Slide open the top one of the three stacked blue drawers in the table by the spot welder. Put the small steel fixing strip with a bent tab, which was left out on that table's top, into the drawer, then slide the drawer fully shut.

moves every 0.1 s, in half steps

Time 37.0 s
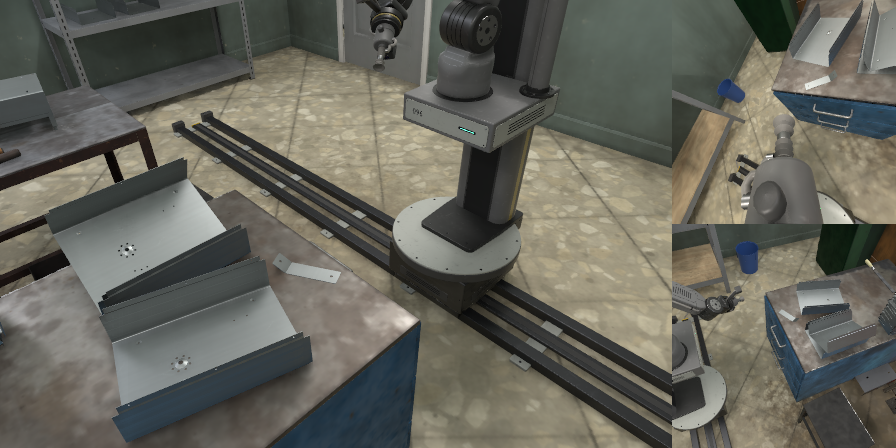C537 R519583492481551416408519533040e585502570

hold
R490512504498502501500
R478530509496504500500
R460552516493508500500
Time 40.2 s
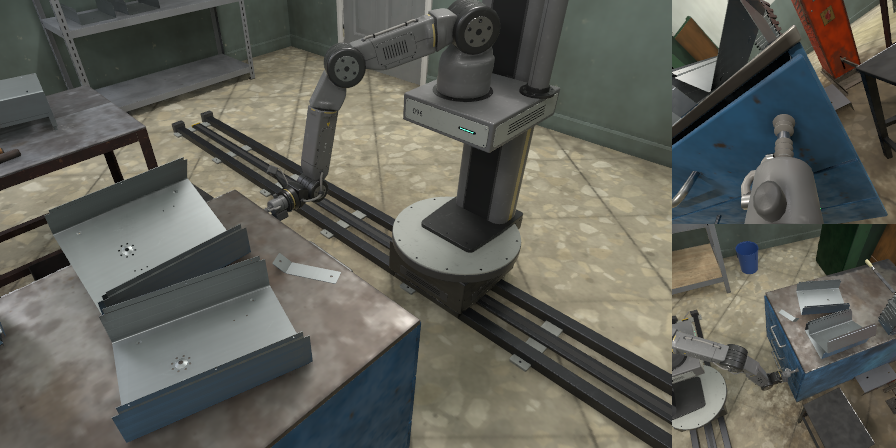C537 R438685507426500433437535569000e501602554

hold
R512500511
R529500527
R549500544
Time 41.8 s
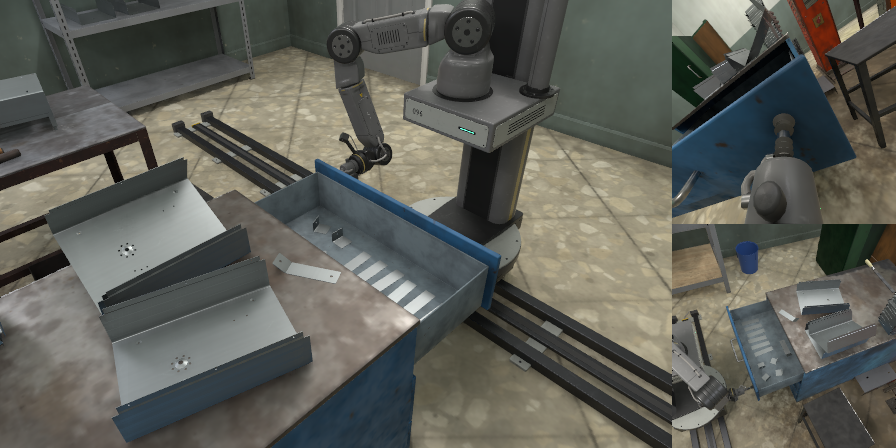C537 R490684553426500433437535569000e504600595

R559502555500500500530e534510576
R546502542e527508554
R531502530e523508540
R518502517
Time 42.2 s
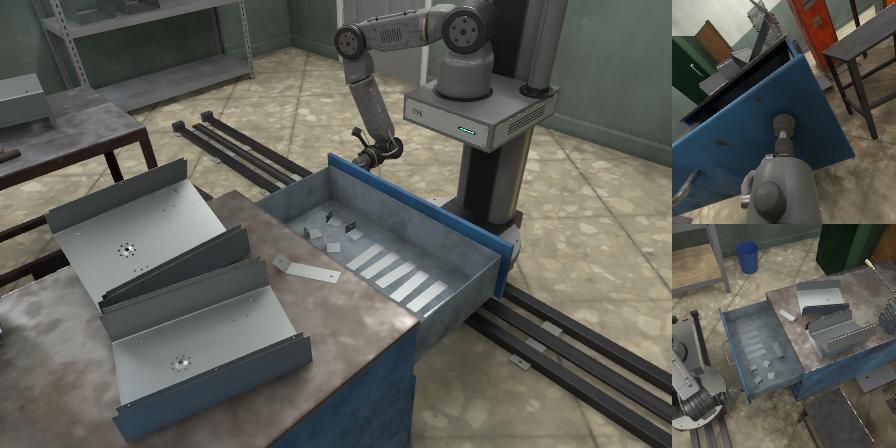C537 R498685561426500433437535570040e510602607

hold
hold
hold
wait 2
R506484506506494501500
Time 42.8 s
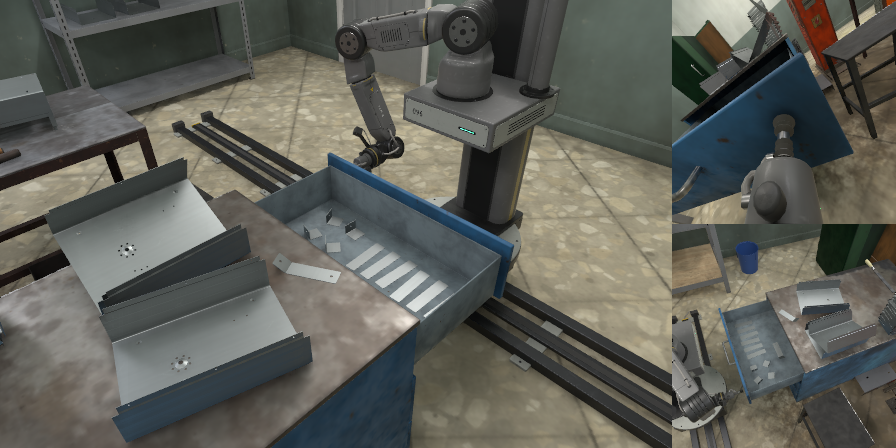C537 R499684561426500433437535569040e511602608

R511464510514488503500
R506438506521482503500
R499416498525478503500
R494414490527476502500
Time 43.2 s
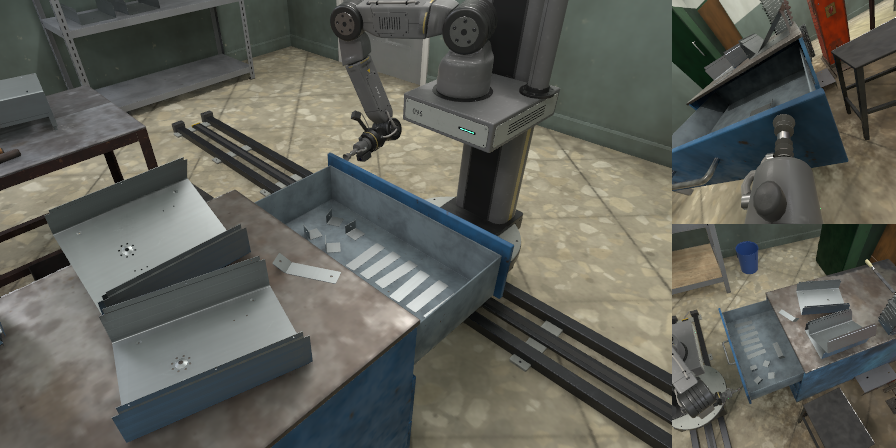C537 R500672563435509425428524565040e507583605

R491422482529476501500
R486436466528474499500
R482450450527472497500
R482466431527472497500
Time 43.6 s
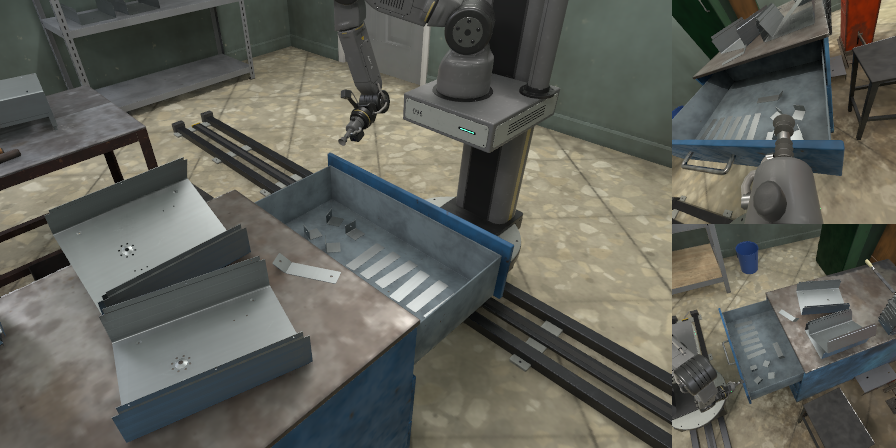C537 R497657555451527417416511554040e507558591

R481478417525474498500
R479488407525472498500
R480494401525472498500
R482498400526472500500
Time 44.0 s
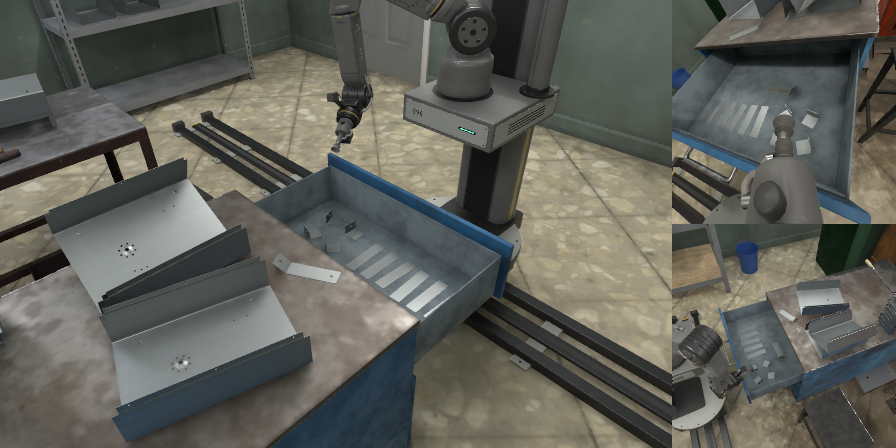C537 R493654535469544416407504536040e509545573

R481498403526472500500
R484498404525472503500
R484498404525472506500
R487498404525472506500
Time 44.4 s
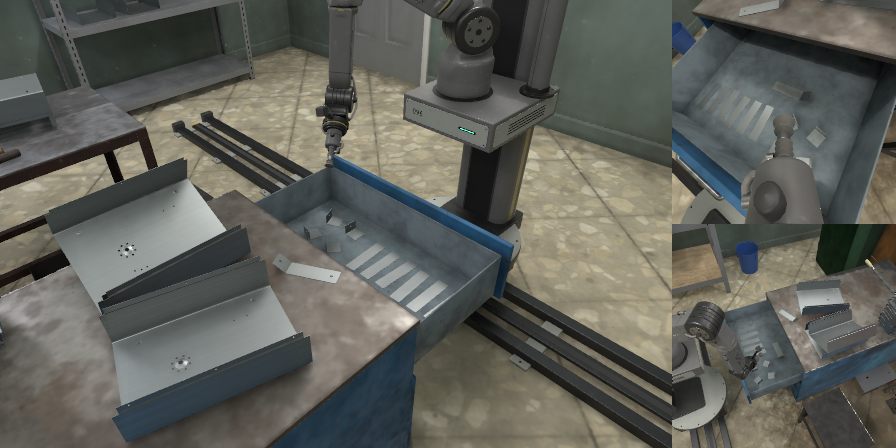C537 R490654517484558420402497518040e514539556

R488498406524474508500
R490498407524474508500
R490496407525474510500
R490496409525474513500
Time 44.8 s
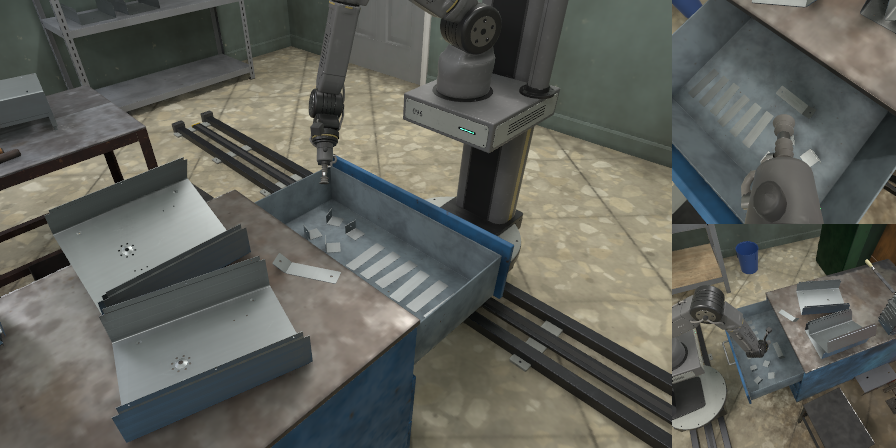C537 R487653493497573432401489493040e519537542

R494498412524474516500e532504430
R495500413524476516500
R495498411526478514500
R495498413527478516500
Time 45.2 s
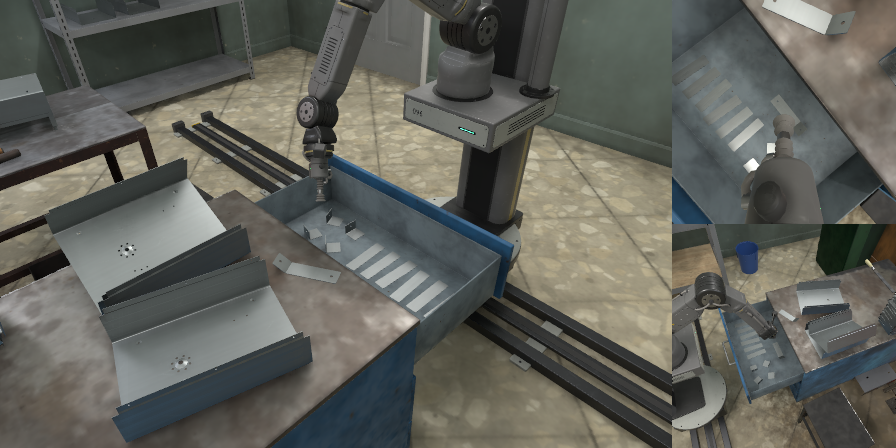C537 R485653476500583444405482474040e527539526

R496498412525478517500
R496498412525478517500
R496500412527478516500
R494504412527478513500
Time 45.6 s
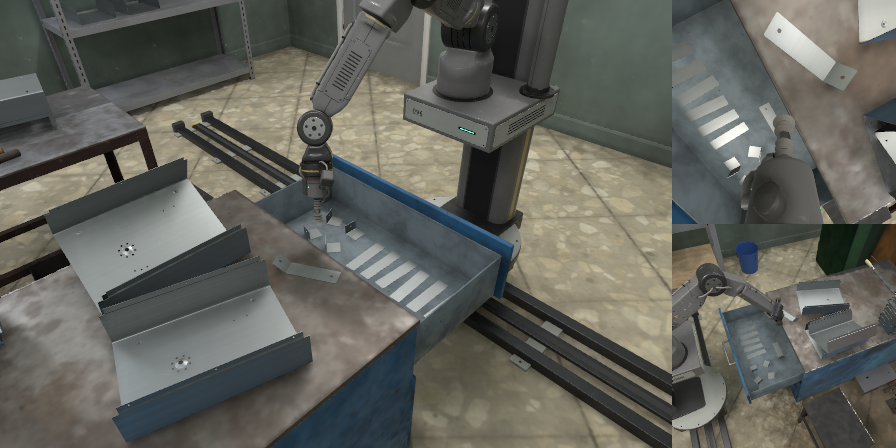C537 R484653454497593464415478452040e539547507

R492510413529480512500
R494522419529480512500
R496530429525480510500
R494530449519484507500
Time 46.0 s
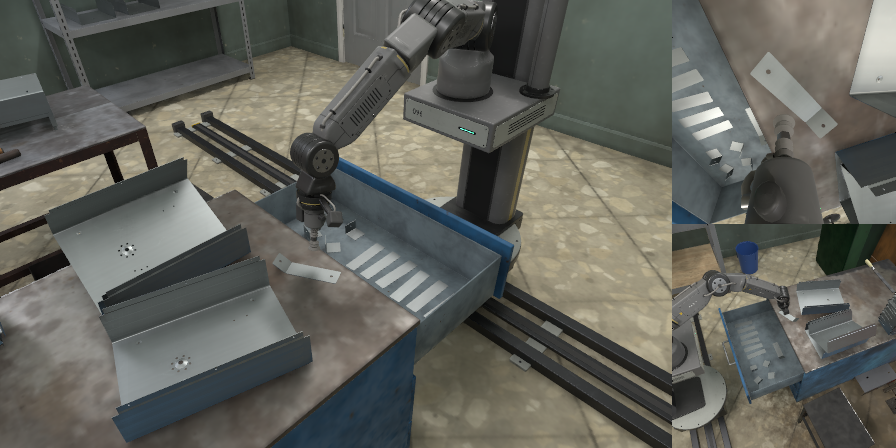C537 R483657436493598484426484435040e545568495

R497524469512490504500
R499514484507494503500
R500504496501498502500
hold
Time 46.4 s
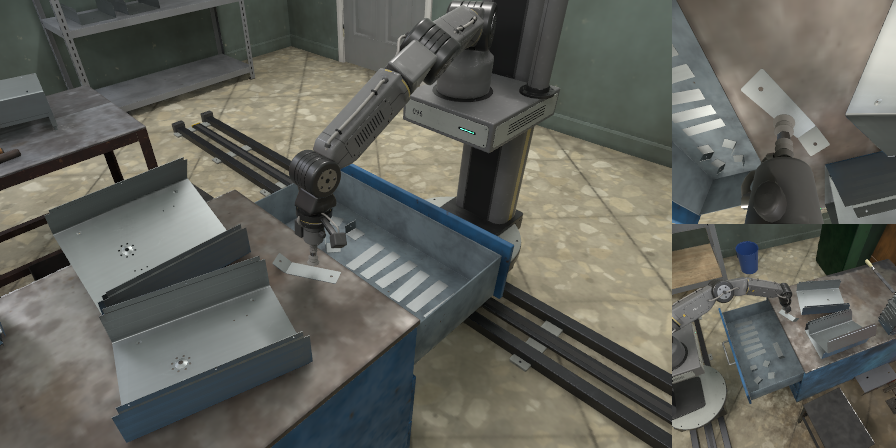C537 R482660432492599490429487430040e544577494

hold
R497516499500500500460
R496528500
R497528502
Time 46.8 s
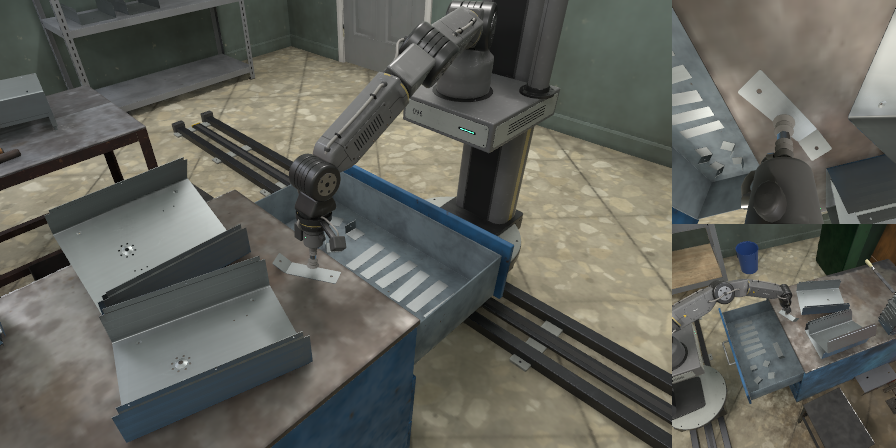C537 R482663432491599489429486430040e543579494

R499524503
R498520501
R497516499
R500510500
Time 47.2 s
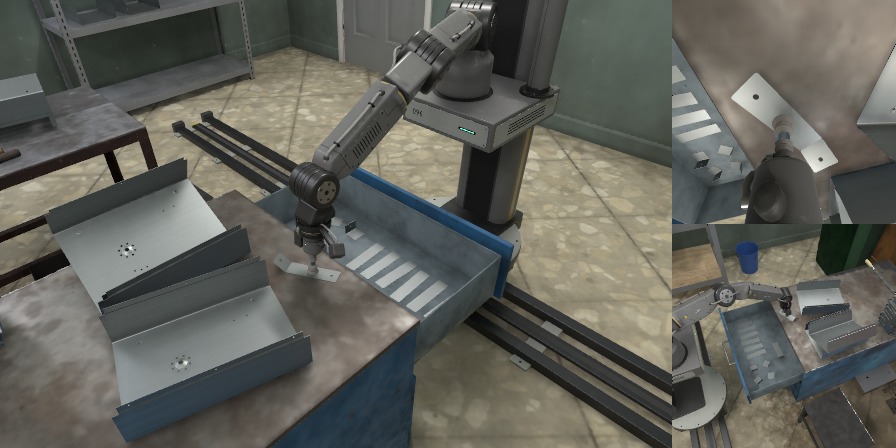C537 R481667432491599489429486431000e542583494

hold
hold
R501484502500504500500
R507460503500508500500
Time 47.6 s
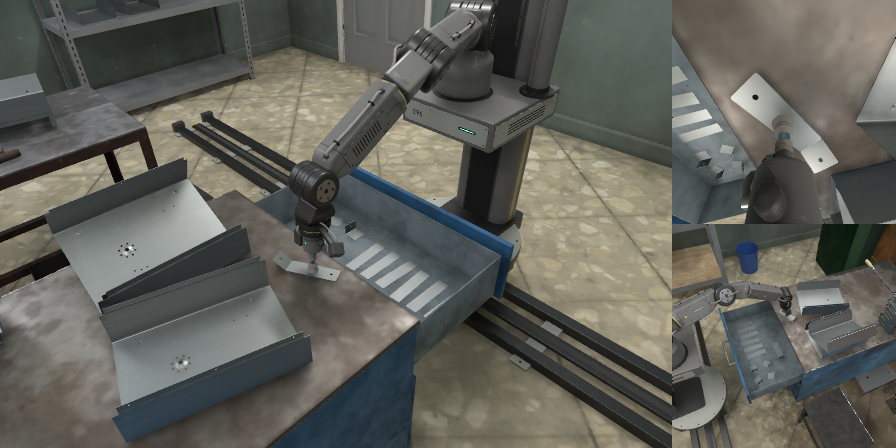C537 R482665432491599489428486432000e542582494

R529442512500514500500
R555444527502518499500
R578464538502518499500e576408490
R590492545502518499500e578426493
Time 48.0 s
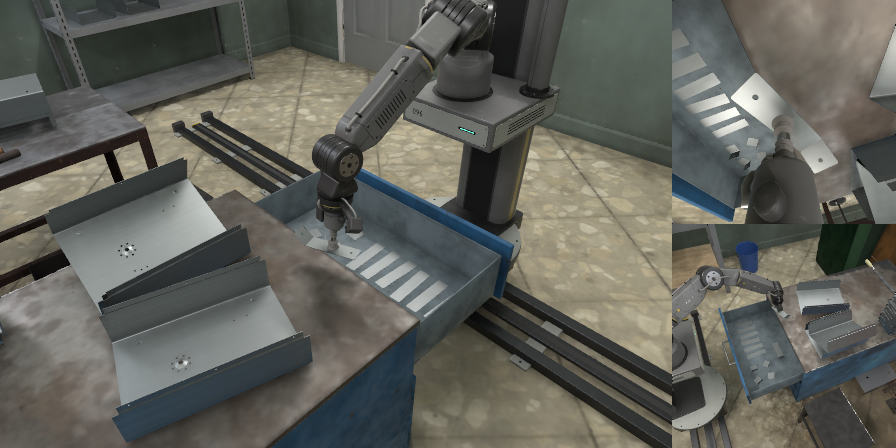C537 R495656439491599490420487442000e554563492

R594512547502520499500e573444496
R588526546503520498500
R576552537503522498500
R558578527502522499500
